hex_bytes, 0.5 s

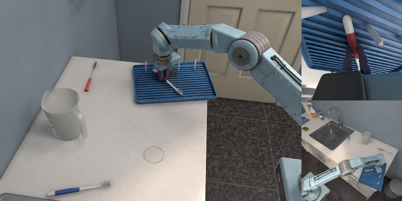R 51 771 919, 0 100 0, 81 0 59, 14. Camera 1708, 1 70 71, 100 -1 0

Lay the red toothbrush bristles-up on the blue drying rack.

80E7FF843800800800E1A
